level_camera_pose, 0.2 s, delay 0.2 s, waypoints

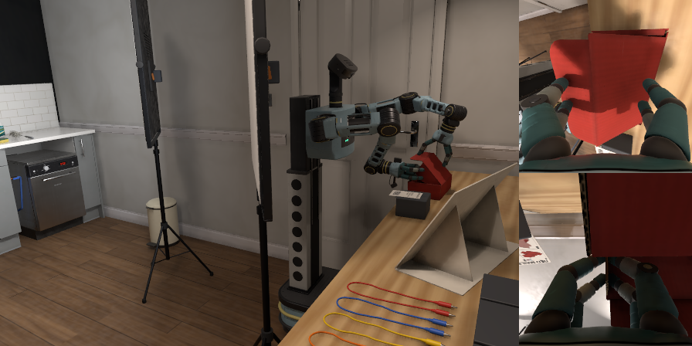R 690 464 1672, 80 6 -60, 60 -1 80, 0, tips 19 -4 130, 19 8 130, -19 8 130, -19 -4 130. L 775 414 1760, -28 93 21, 75 36 -56, 100, tips 18 58 131, 19 -58 131, -19 -58 131, -19 58 132. Base. Camera 1392, -1 25 97, 100 4 0
R672616668580506440560499580000t500500500i500500500m500500500r500500500 L694604690472593521575536444100t500500500i500500500m500500500r500500500 B500500500

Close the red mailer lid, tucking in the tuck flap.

R673616668580507440560499580000t500524485i500463471m500464472r500535472 L693605690469592523574538445101
